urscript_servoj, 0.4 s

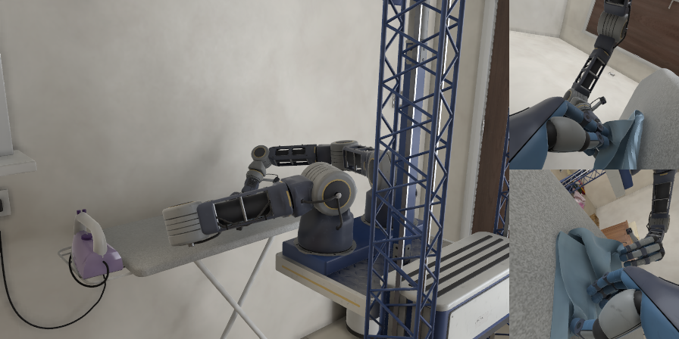R joints 33 95 85 68 -49 76 -113, 758 -26 893, 20 26 -94, -70 71 5, 35, tips 13 16 104, 18 64 105, 4 62 105, -11 62 103. L joints 69 99 70 115 8 19 -125, 665 46 934, 36 -65 -67, -18 66 -73, 0, tips 11 -35 105, 19 -41 105, 4 -39 106, -10 -38 103. Torso joints 599. Camera -619 1012 1498, 76 -60 -25, -62 -79 0
servoj([0.5707, 1.6520, 1.4868, 1.1859, -0.8524, 1.3329, -1.9723]) # right
rq_move(146) # right
set_thumb([0.013, 0.016, 0.104]) # right
set_index([0.018, 0.064, 0.105]) # right
set_middle([0.004, 0.062, 0.105]) # right
set_ring([-0.011, 0.062, 0.103]) # right
servoj([1.1987, 1.7213, 1.2271, 1.9990, 0.1435, 0.3313, -2.1794]) # left
rq_move(255) # left
set_thumb([0.011, -0.035, 0.105]) # left
set_index([0.019, -0.041, 0.105]) # left
set_middle([0.004, -0.039, 0.106]) # left
set_ring([-0.010, -0.038, 0.103]) # left
set_torso([0.599])

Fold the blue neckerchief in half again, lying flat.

servoj([0.5988, 1.7041, 1.5146, 1.1535, -0.7481, 1.2920, -1.8745]) # right
rq_move(125) # right
set_thumb([0.013, 0.011, 0.105]) # right
set_index([0.018, 0.065, 0.106]) # right
set_middle([0.004, 0.065, 0.105]) # right
set_ring([-0.011, 0.066, 0.102]) # right
set_thumb([0.014, -0.052, 0.100]) # left
set_index([0.017, -0.033, 0.102]) # left
set_middle([0.004, -0.035, 0.104]) # left
